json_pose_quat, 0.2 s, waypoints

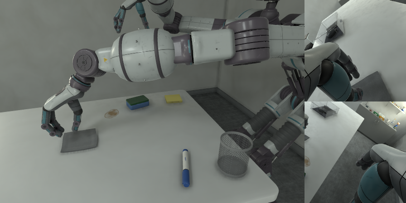R 770 -183 1207, 0 0 -100, 100 0 0, 119, tips 21 -13 152, 30 130 154, 6 130 155. L 1078 224 939, 1 0 -100, -100 -6 -1, 26, tips 22 -34 152, 30 -79 154, 6 -83 153. Camera 903 860 1317, -18 -88 -44, -97 22 -4
{"right": {"position": [0.770, -0.183, 1.207], "rotation": [0.002, 0.707, 0.707, 0.002], "gripper": 0.119, "thumb": [0.021, -0.013, 0.152], "index": [0.030, 0.130, 0.154], "middle": [0.006, 0.130, 0.155]}, "left": {"position": [1.078, 0.224, 0.939], "rotation": [0.006, -0.729, 0.685, -0.004], "gripper": 0.026, "thumb": [0.022, -0.034, 0.152], "index": [0.030, -0.079, 0.154], "middle": [0.006, -0.083, 0.153]}}

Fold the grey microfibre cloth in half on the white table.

{"left": {"position": [1.078, 0.225, 0.940], "rotation": [0.007, -0.729, 0.685, -0.005], "gripper": 0.022, "thumb": [0.022, -0.039, 0.151], "index": [0.030, -0.077, 0.153], "middle": [0.006, -0.082, 0.154]}}
